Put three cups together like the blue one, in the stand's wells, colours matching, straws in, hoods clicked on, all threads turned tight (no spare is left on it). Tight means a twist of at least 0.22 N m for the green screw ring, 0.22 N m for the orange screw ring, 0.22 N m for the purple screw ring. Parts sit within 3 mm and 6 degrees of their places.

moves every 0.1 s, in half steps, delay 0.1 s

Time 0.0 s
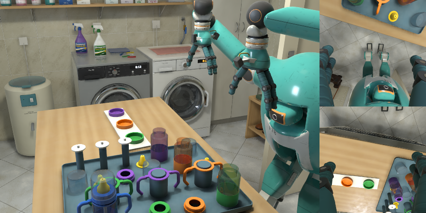C522 R541574547500600500554500416126t500425646i512574647m488574647e554538617 L567574461499600500446499584126t500575645i512426647m488426647e629530419

hold
R501492502e507490502 L501492502e495506495
R502476501499500502500e520464505 L502474501499500502500e487508491
R504456501e533436506 L504454501e486498493
R507444502499500502500e540422504 L505442503499500502500e490486501
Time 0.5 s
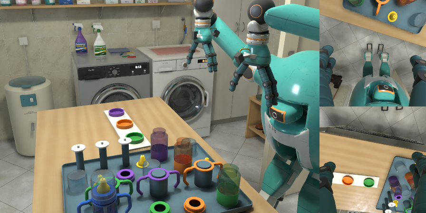C522 R541570547498600499554500416126t500425646i512574647m488574647e556535618 L568570462498600500446499584126t500575645i512426647m488426647e627531418

R504446501e542422501 L502444501e492482508
R500454500e539426498 L500454500e495482512
R498464499e536428495 L498466499e499484513
R495480497501500498500e535430491 L497484497501500498500e501490512
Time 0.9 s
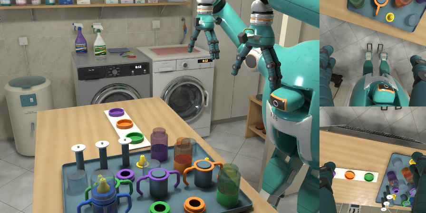C522 R542558548498600499554500416126t500425646i512574647m488574647e565518618 L568558462497600499446499584126t500575645i512426647m488426647e626527420

R493498496501500498500e522450488 L493502496501500498500e496504509
R493510498501500498500 L495514495501500498500e492514502
R496508499
hold
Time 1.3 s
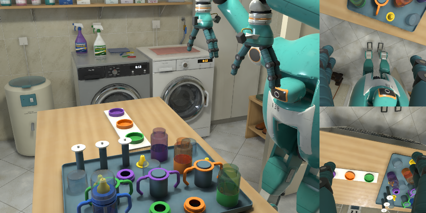C522 R541558547500600500554500416126t500425646i512574647m488574647e570507616 L567559461500600501446499584126t500575645i512426647m488426647e625528422

hold
hold
B500498498
L498498501 B502495494
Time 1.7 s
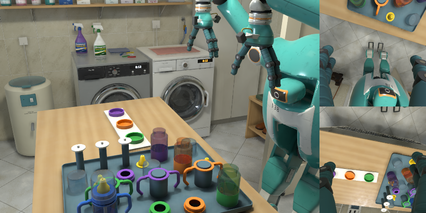C522 R541557547499600500554500416126t500425646i512574647m488574647e569508616 L568558461499600500446499584126t500575645i512426647m488426647e625528421

B503491490
B505487486
B506483482
B507480478
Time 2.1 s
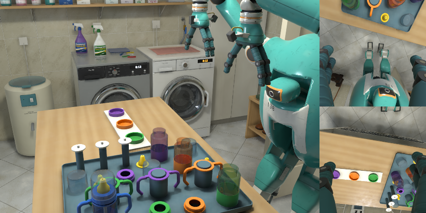C522 R538557554499600500551500414126t500425646i512574647m488574647e569508620 L561558467499600500449499586126t500575645i512426647m488426647e619528424

B508477474
B509474471
B509471468
B510468465
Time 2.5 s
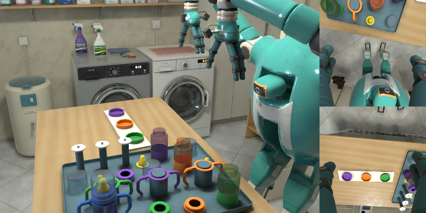C522 R531557570499600500544500410126t500425646i512574647m488574647e568508633 L547558482499600501456499590126t500575645i512426647m488426647e603528434

B511466462
B511465460
B511464459
B512462458
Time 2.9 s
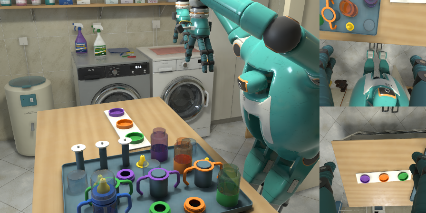C522 R524557594499600500533500406126t500425646i512574647m488574647e568508652 L530558505499600501467499595126t500575645i512426647m488426647e580528450

B513461458
B513461457
B512461457
B512462458
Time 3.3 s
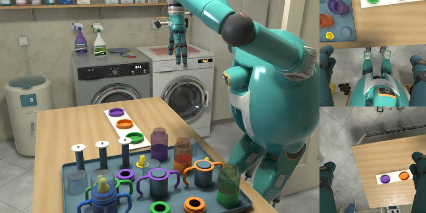C522 R520557622499600500520500402126t500425646i512574647m488574647e571508673 L514558533499600501480499598126t500575645i512426647m488426647e556528472

B512463459
B511464460
B511467463
B510468464
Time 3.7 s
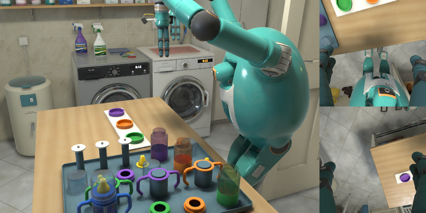C522 R519557649499600500508500400126t500425646i512574647m488574647e576508693 L502558561500600501492499600126t500575645i512426647m488426647e537528495

B510470467
B509473470
B508477474
B507480477
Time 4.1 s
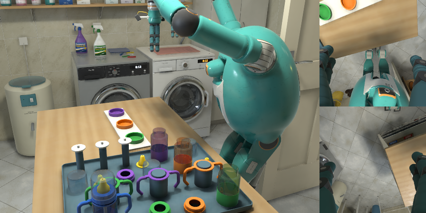C522 R521557670499600500498500400126t500425646i512574647m488574647e582508709 L495558584500600501502499600126t500575645i512426647m488426647e523528516

B506483481
B504487485
B503490489
B502494494
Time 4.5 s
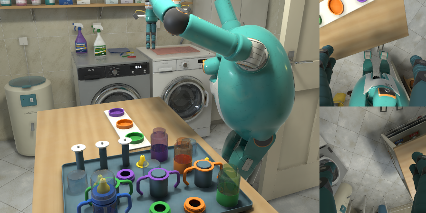C522 R523557681499600500493500400126t500425646i512574647m488574647e587508718 L493558597500600501508499600126t500575645i512426647m488426647e516528529

hold
hold
hold
hold
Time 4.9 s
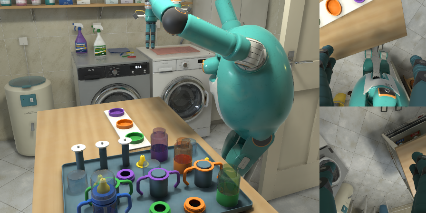C522 R523557682499600500492500400126t500425646i512574647m488574647e588508720 L493558598500600501508499600126t500575645i512426647m488426647e515528531

hold
L501508481t500495500i500505500m500505500e508496475
L503518456t500488500i500512500m500512500e518490450
L505526432t500488500i500512500m500512500e529486430
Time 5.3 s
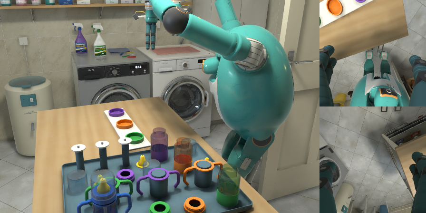C522 R523557682499600500492500400126t500425646i512574647m488574647e588508720 L493559595499600501508499600126t500572646i512429647m488429647e515527529

L507532417t500490500i500511500m500511500e532500417
L507536409t500493500i500511500m500511500e532518411
L506540405t500495500i500511500m500511500e533526415
L506536405t500495500i500511500m500511500e540522419
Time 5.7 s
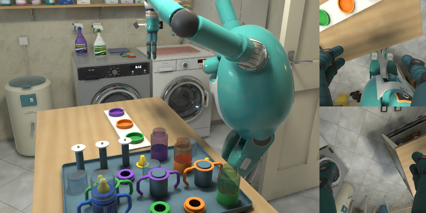C522 R523557682499600500492500400126t500425646i512574647m488574647e588508720 L494567577499600501508499600097t500559646i512445647m488445647e522528512

L508536407t500494500i500511500m500511500
L508538405t500492500i500511500m500511500
L506536405t500492500i500511500m500511500
L506536405498500499500t500491500i500505500m500505500
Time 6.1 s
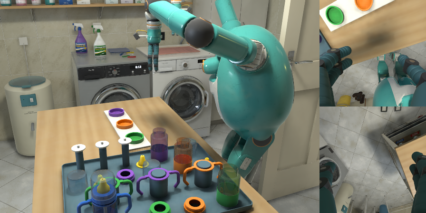C522 R523557682499600500492500400126t500425646i512574647m488574647e588508720 L495575556499600501508499600077t500551646i512458647m488458647e532533494

L508536405t500491500i500505500m500505500
L508538407t500491500
L508538407t500496500i500501500m500501500
L508538405t500493499i500508499m500508499
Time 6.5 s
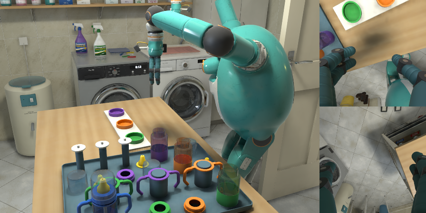C522 R523557682499600500492500400126t500425646i512574647m488574647e588508720 L497583535500600500508500600061t500541646i512463647m488463647e545537482

L506536405t500497500i500501500m500501500
L506536405t500490498i500508499m500508499
L508536407499500498500t500499500i500498500m500498500
L508536407
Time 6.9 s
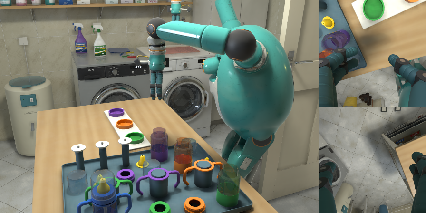C522 R523557682499600500492500400126t500425646i512574647m488574647e588508720 L498591514500600500508500600049t500534645i512468646m488468646e560539474

L506538407
L505536412
L507532417
L505524434i500499500m500499500
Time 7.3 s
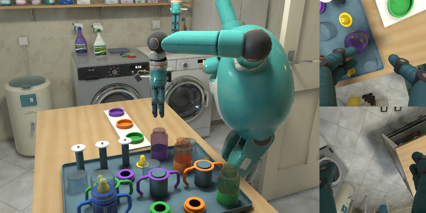C522 R523557682499600500492500400126t500425646i512574647m488574647e588508720 L500599494500600500508500600054t500536646i512465646m488465646e570539471

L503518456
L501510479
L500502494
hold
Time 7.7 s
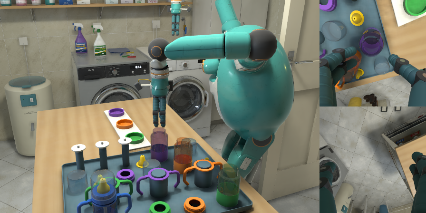C522 R523557682499600500492500400126t500425646i512574647m488574647e588508720 L500603486500600500508500600054t500536646i512465646m488465646e573538470

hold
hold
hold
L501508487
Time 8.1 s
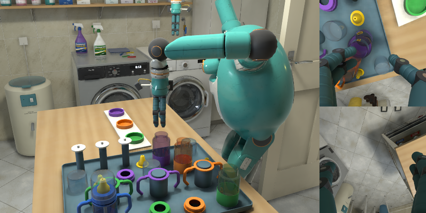C522 R523557682499600500492500400126t500425646i512574647m488574647e588508720 L500602486500600500508500600054t500536646i512465646m488465646e574538470

L503518472
L503532466
L502544470
L501544481
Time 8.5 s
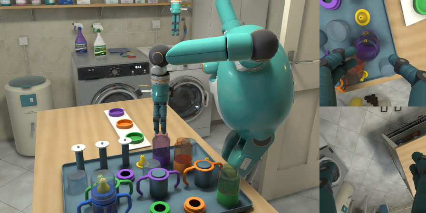C522 R523557682499600500492500400126t500425646i512574647m488574647e588508720 L501608481500600500508500600055t500536646i512465646m488465646e574538470

L500534492
L501518498
L502506499
hold
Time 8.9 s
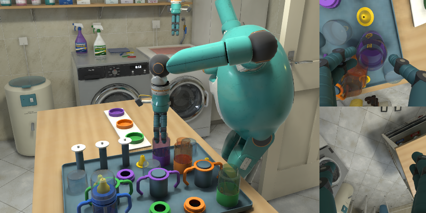C522 R523557682499600500492500400126t500425646i512574647m488574647e588508720 L501614479500600500508500600055t500536646i512465646m488465646e574539470

hold
L498500499t500492500i500508500m500508500
Lt500488500i500512500m500512500
Lt500495500i500504500m500504500
Lt500495499i500504500m500504500
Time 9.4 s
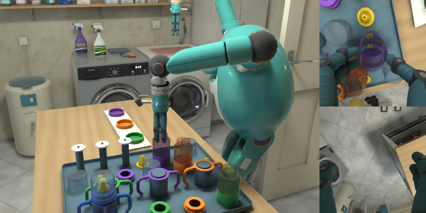C522 R523557682499600500492500400126t500425646i512574647m488574647e588508720 L501614478500600500508500600040t500529646i512472647m488472647e574539470

Lt500492497i500506498m500506498
Lt500487496i500510497m500510497
hold
L499496502t500487497i500510498m500510498
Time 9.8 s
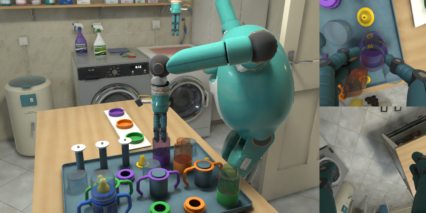C522 R523557682499600500492500400126t500425646i512574647m488574647e588508720 L501614478500600500508500600038t500527645i512473646m488473646e574539470

L495484512
L486470526
L474468550
L464472574
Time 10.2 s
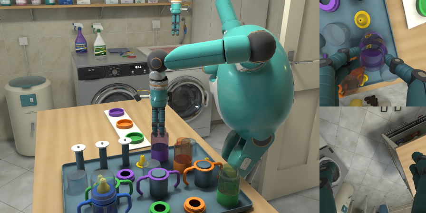C522 R523557682499600500492500400126t500425646i512574647m488574647e588508720 L499610482500600500508500600037t500527645i512473646m488473646e573539470

L457478586
Re500500500 L453484589e434510517
L454490591e430508523
L454494591e431510527
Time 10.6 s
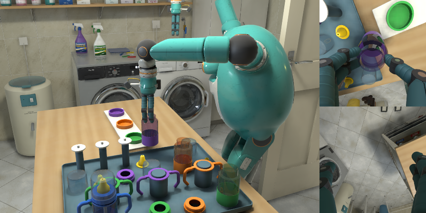C522 R523557682499600500492500400126t500425646i512574647m488574647e588508720 L489605501500600500508500600037t500527645i512473646m488473646e561542472

L456498590
L454498591
L454500593
L454500593
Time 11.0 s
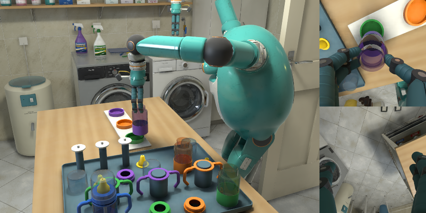C522 R523557682499600500492500400126t500425646i512574647m488574647e588508720 L479605522501600500508500600037t500527645i512473646m488473646e545545480

L454502591501500502500
L454500591
L456500592
L456500590e439502574
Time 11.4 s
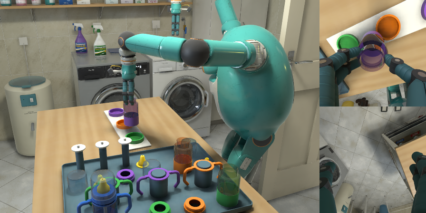C522 R523557682499600500492500400126t500425646i512574647m488574647e588508720 L469605542500600500508500600037t500527645i512473646m488473646e529548492

L454500591
L454500593
L456502592
L456500590
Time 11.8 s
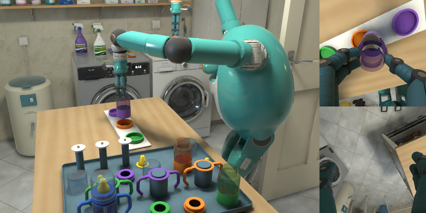C522 R523557682499600500492500400126t500425646i512574647m488574647e588507719 L460605562500600500508500600037t500527645i512473646m488473646e516549509

L457500586
L461500579
L469500562
L478498543
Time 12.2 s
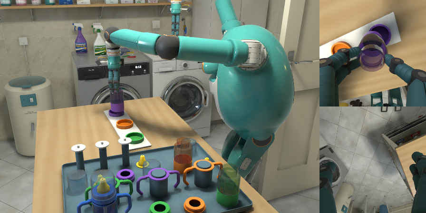C522 R523557682499600500492500400126t500425646i512574647m488574647e588508719 L451605580500600500508500600037t500527645i512473646m488473646e509551529

L489500522
hold
hold
hold
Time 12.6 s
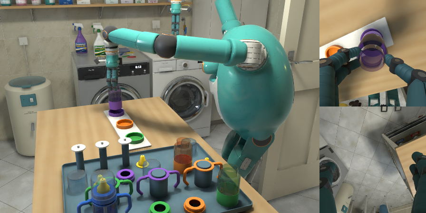C522 R523557682499600500492500400126t500425646i512574647m488574647e588508720 L449605584500600500508500600037t500527645i512473646m488473646e507551537

hold
L502502499
L505506497
L505510497
L501512498
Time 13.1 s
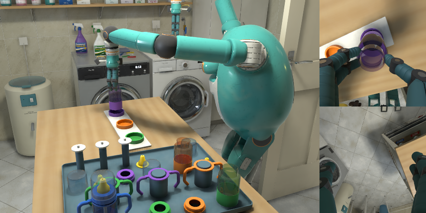C522 R523557682499600500492500400126t500425646i512574647m488574647e588508720 L449605584500600500508500600037t500527645i512473646m488473646e507551536

L500512500
L501512502
L501510502
L500510500
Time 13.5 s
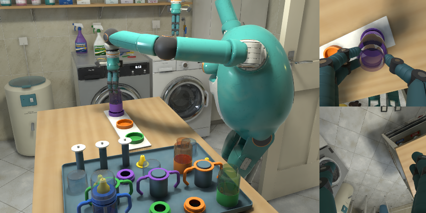C522 R523557682499600500492500400126t500425646i512574647m488574647e588508720 L450608584500600500508500600037t500527645i512473646m488473646e507553535

L499512498
L500512500
L500510500
L500510500
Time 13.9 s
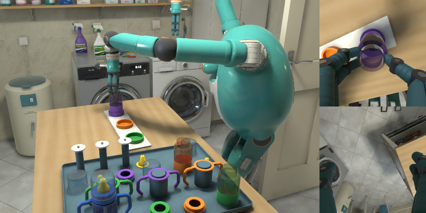C522 R523557682499600500492500400126t500425646i512574647m488574647e588508720 L450611584500600500508500600037t500527645i512473646m488473646e507554535

L500510500
hold
hold
hold
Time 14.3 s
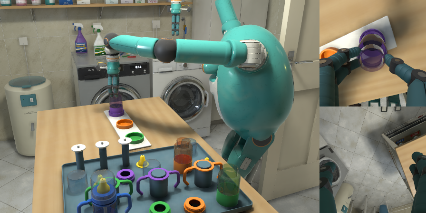C522 R523557682499600500492500400126t500425646i512574647m488574647e588508720 L449612584500600500508500600037t500527645i512473646m488473646e507555535

Lt500493498i500506499m500506499
L500502500t500499500i500501500m500501500
Lt500501500i500499500m500499500
L500500500t500502500i500497500m500497500
L500492500t500503500i500496500m500496500
L501482498t500508500i500493500m500493500
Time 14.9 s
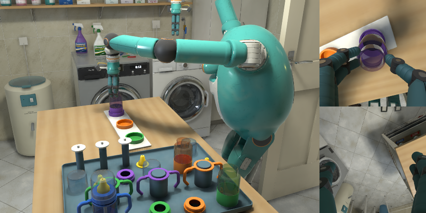C522 R523557682499600500492500400126t500425646i512574647m488574647e588508720 L450613584500600500508500600041t500529646i512471647m488471647e507555535

L504468491t500507500i500495500m500495500
L510460483
L526466458
L542480431i500499500
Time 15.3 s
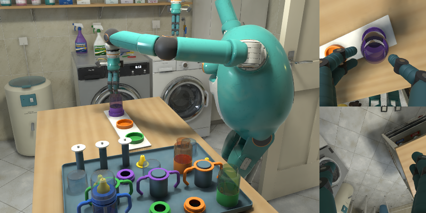C522 R523557682499600500492500400126t500425646i512574647m488574647e588508720 L451606582500600500508500600054t500536645i512466647m488465647e508552533

L552492414
L554496409
L556500406499500498500
L556500406e555486411
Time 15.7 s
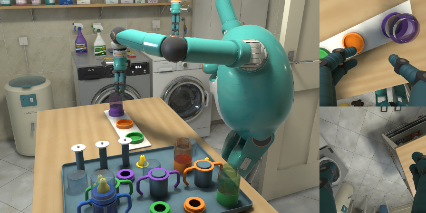C522 R523557682499600500492500400126t500425646i512574647m488574647e588508720 L461604565499600500508500600055t500537645i512465647m488465647e515549512

L554500407
L554498409
L556500408
L554498409
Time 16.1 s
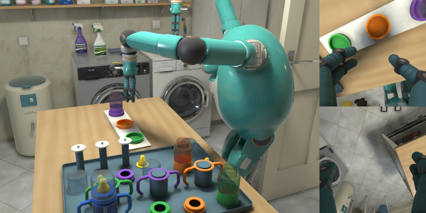C522 R523557682499600500492500400126t500425646i512574647m488574647e588507719 L473604544500600500508500600055t500537645i512465647m488465647e528547493

L554500409
L554500409
L554498409
L554498409
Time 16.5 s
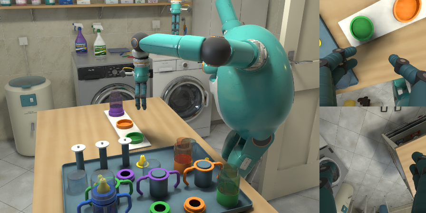C522 R523557682499600500492500400126t500425646i512574647m488574647e588507720 L485603524500600500508500600055t500537645i512465647m488465647e546544479

L556500408
L556500406
L554500409
L554498409
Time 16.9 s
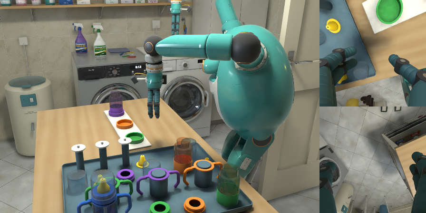C522 R523557682499600500492500400126t500425646i512574647m488574647e588507720 L497603503500600500508500600055t500537645i512465647m488465647e565540471

L554498409
L554500409
L554500413e565488501
L549498419
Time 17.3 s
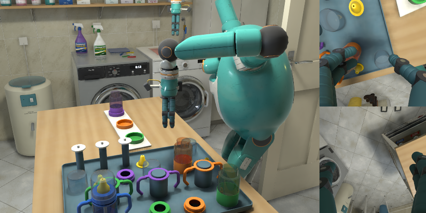C522 R523557682499600500492500400126t500425646i512574647m488574647e588507719 L509603483500600500508500600055t500537645i512465647m488465647e583535470

L537498436
L527500455
L515500477
hold
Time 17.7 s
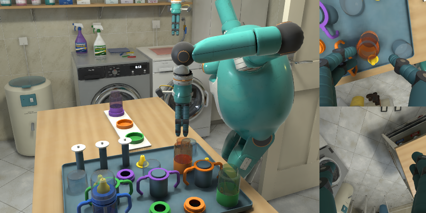C522 R523557682499600500492500400126t500425646i512574647m488574647e588508720 L518603468500600500508500600055t500537645i512465647m488465647e593533471

hold
hold
L499516496
L500534494
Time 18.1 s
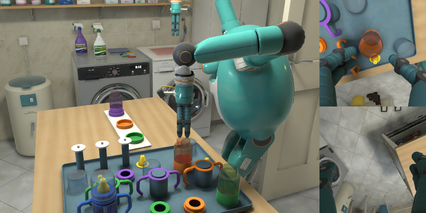C522 R523557682499600500492500400126t500425646i512574647m488574647e588508720 L518603468500600500508500600055t500537645i512465647m488465647e593533471

L501540496
L499538498
L500532500
L500522500
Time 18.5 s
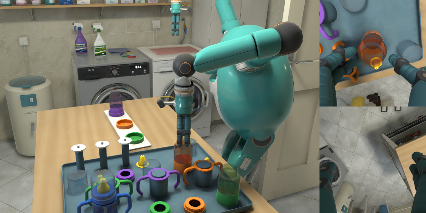C522 R523557682499600500492500400126t500425646i512574647m488574647e588508720 L518612467500600500508500600055t500537645i512465647m488465647e591534471

L502510499
hold
L500500500
hold
Lt500496500i500504500m500504500
Lt500488500i500512500m500512500
